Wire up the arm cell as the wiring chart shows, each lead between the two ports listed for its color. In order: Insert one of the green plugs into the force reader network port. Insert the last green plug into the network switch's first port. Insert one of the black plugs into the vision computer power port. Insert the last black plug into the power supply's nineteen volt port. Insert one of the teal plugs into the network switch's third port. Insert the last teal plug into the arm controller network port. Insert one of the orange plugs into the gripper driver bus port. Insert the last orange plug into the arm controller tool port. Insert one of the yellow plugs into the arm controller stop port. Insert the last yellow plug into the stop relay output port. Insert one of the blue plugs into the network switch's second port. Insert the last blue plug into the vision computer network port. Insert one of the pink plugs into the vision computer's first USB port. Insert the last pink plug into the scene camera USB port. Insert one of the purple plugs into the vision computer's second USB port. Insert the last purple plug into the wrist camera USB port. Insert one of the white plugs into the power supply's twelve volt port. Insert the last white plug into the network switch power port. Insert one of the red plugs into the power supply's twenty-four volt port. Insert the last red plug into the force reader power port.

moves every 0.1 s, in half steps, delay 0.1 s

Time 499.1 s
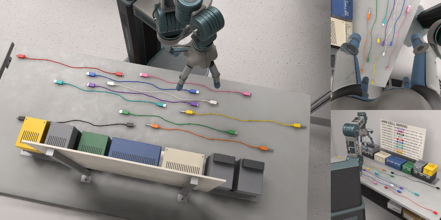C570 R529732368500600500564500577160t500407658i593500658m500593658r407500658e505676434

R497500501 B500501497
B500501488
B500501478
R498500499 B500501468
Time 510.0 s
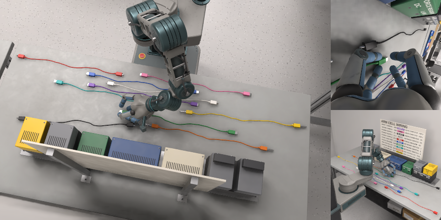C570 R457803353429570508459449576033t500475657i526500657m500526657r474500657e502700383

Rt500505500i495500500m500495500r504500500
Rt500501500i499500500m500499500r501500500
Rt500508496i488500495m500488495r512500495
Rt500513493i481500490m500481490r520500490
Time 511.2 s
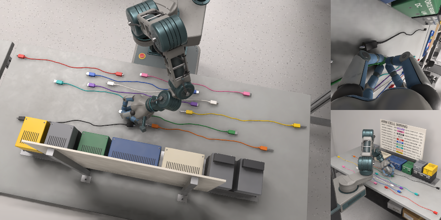C570 R457803354429570508459449576012t500480656i511500652m500511652r479500657e502700383

R496474501500488500500
R488466501500482500500
R480462502500476500500i495500497m500495497
R468462503501470502500
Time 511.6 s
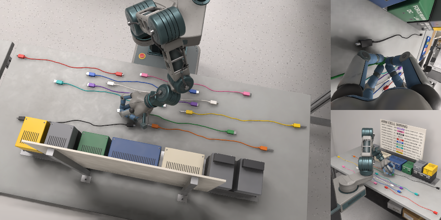C570 R455796353428570499449449570011t500480656i510500652m500510652r479500656e499694390

R456466504501466502500
R446474503500464500500
R437482504502464499500t500512494i491500495m500491495r521500489
R430488505503464501500t500515492i488500492m500488492r525500485e432480549
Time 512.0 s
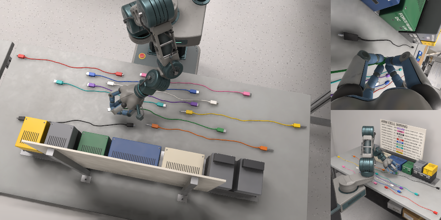C570 R444790354431570480433449553011t500480656i510500651m500510651r479500656e488686400

R423492505501464502500t500517491i484500490m500484490r529500483e424488552
R414494506500464500500t500519489i481500487m500481487r532500479e413492560
R411496505500464500500t500522488i479500485m500479485r535500477e409494568
R413498504500464500500t500523487i478500484m500478484r536500475
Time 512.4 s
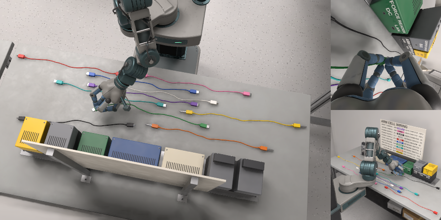C570 R426789354438570463421448533009t500481656i509500651m500509651r480500656e470685412

R419500503502464499500
R431502499502464499500t500522487
R443502498500464500500
R465504495500462500500
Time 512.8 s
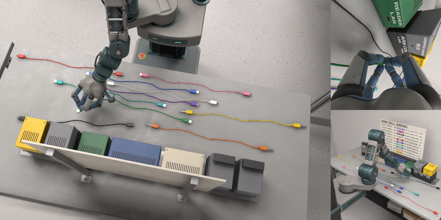C570 R411790354450570449416447510009t500481655i509500651m500509651r480500656e455684422

R486506490500462500500
R510508486500464500500
R528510481499464498500
R542512476499462498500
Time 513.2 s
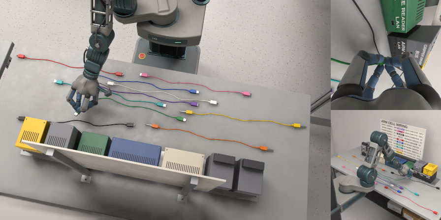C570 R413791351465570438417446487009t500481655i509500651m500509651r480500656e448685427

R548514471500464500500
R548514464500466500500
R542512459500470500500
R529512461500476500500
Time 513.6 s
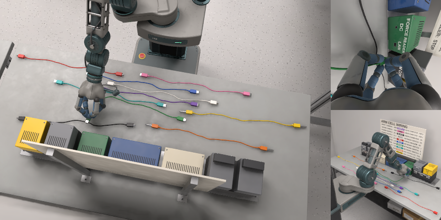C570 R423794343481569431423446467009t500481655i509500651m500509651r480500656e446687425

R518510463502482499500
R507504475501490497500t500520489i481500486m500481486r534500477
R502500492499496498500t500517491i484500489m500484489r531501480
Rt500512495i491500495m500491495r523501487
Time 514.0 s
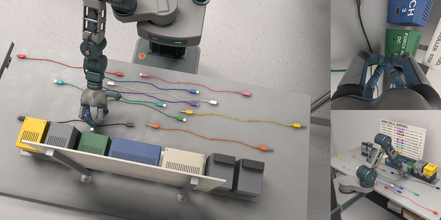C570 R425795338487570430425446461009t500481656i509500651m500509651r480500656e444689422

Rt500508497i497500498m500497498r517501491
R500502500
R504502495502502499500r517501491
R506502488
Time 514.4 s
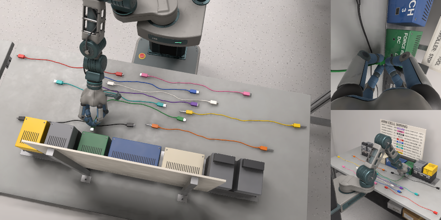C570 R425795338487570430425447461012t500479657i510500652m500510652r480500656e444689422

R505502487502502499500
R500500490
R499498491
R498500490
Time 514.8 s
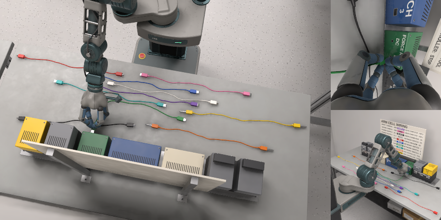C570 R426795335487571430425447461012t500479657i510500651m500510651r480500656e444690420

R498500490
R499500491
R499498491
R499500491
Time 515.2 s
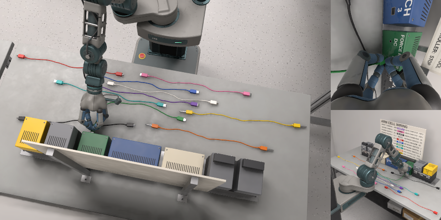C570 R425795333487571430425447461012t500479657i510500651m500510651r480500656e444690419

hold
Rt500513494i491500495m500491495r521500489
Rt500515492i488500493m500488493r525500486
Rt500518491i484500490m500484490r528500483
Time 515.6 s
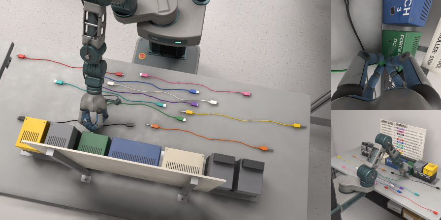C570 R425795333487571431424447461011t500480656i510500651m500510651r480500656e444690418

R500500493t500521488i480500486m500480486r533500478
R499500491t500523486i477500483m500477483r536500474
R497502485
R497502482
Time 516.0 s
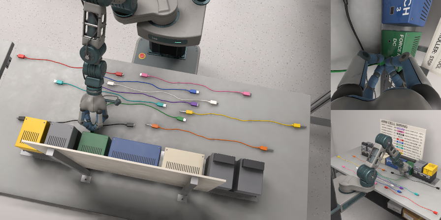C570 R425796332487571431424448461009t500481656i509500651m500509651r480500656e444691418

R497502482t500522487r536500475
R497500478
R497500475
R497500475
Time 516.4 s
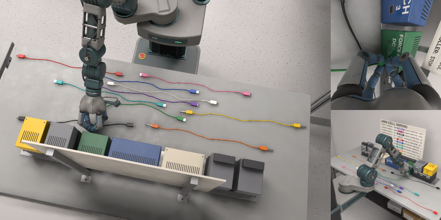C570 R425796331487572431424448460009t500481655i509500651m500509651r480500656e444691417

hold
R499500491
R501500497
R501500497
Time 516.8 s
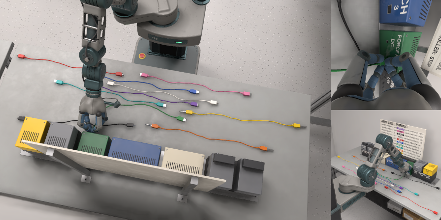C570 R425796330487571431424448461009t500481655i509500651m500509651r480500656e444691417

hold
hold
R501500502
R502500503
R502500506t500521488i481500486m500481486r533500478
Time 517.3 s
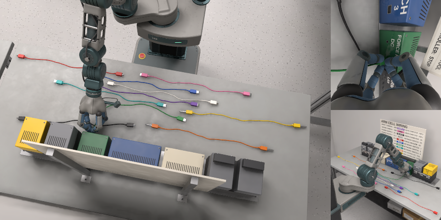C570 R425795330487571430424447461009t500481655i509500651m500509651r480500656e444691417

Rt500516492i488500492m500488492r525500485
Rt500514493i489500493m500489493r524500486
Rt500517491i486500490m500486490r528500483
R502502503t500514493i488500492m500488492r523500487
R501502502t500505498i496500498m500496498r508500497
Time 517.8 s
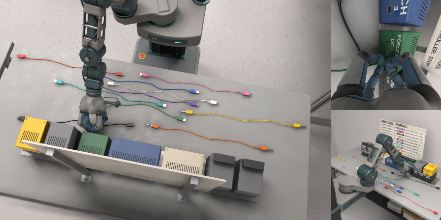C570 R425795331487570430425447461010t500480655i509500651m500509651r480500656e444691417

R500500500t500499500i501500500m500501500r499500500
Rt500497500i503500500m500503500r497500500
Rt500495500i504500500m500504500r496500500
R501502504t500493500i511500503m500511503r493500500
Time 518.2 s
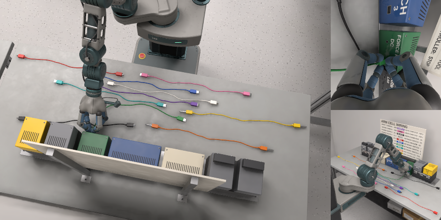C570 R425795330487570430425447461016t500477656i512500652m500512652r477500657e444691417

R503500508t500492501i513500504m500513504r493500500
R504498512t500496501i512500504m500512504r496500500
R503498518500498500500t500499501i509500503m500510504r499500501
R507486527500492500500m500507503
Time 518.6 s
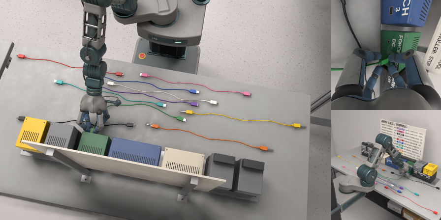C570 R425795333487571430425447461036t500470657i525500656m500524655r471500657e444690419

R511472534500484500500
R521466541500474500500i502500501
R532468543500468500500
R545474544500466500500
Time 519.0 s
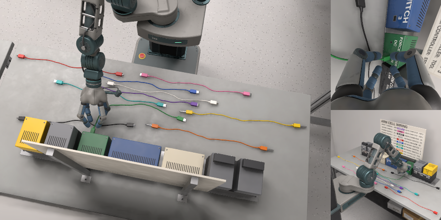C570 R429790341497570429431447451040t500471657i529500657m500529658r471500658e442686430

R556478539501464497500
R564484533501462497500
R570490527501462497500
R575494521501462497500
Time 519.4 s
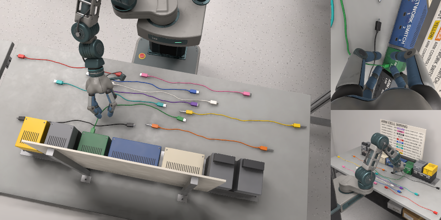C570 R442786349516571431446447434040t500471657i529500657m500530658r471500658e442684437

R581496515501462497500e501506502
R585498507501464497500
R589498502501464497500
R590502496501462497500
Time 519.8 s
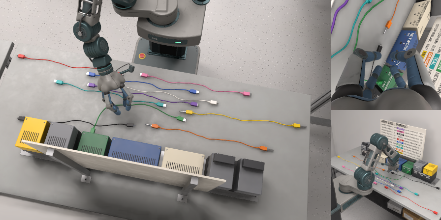C570 R460785352535570438465448422040t500471657i529500657m500530658r471500658e444685435

R588502493499462498500
R583500494499464498500
R581502495502464499500
R577504495502464499500
